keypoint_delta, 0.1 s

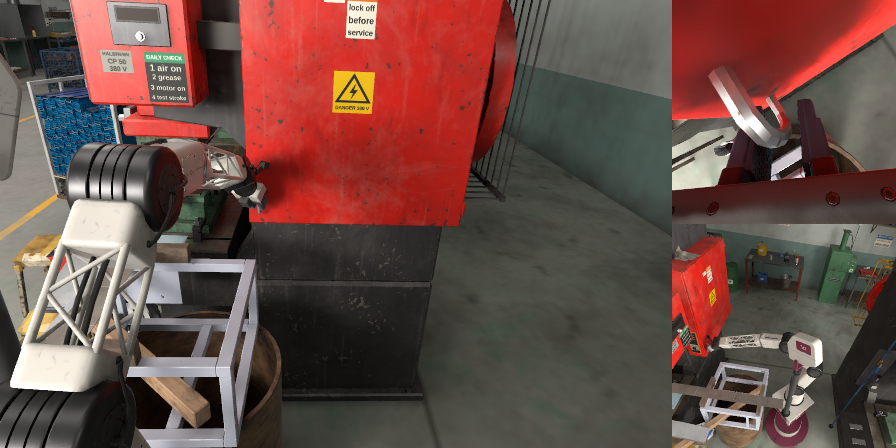R -234 581 1310, 24 77 59, 93 0 -37, 24. Camera 1714, 2 44 90, 100 -5 0

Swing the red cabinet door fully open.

R500500500522499491478499508
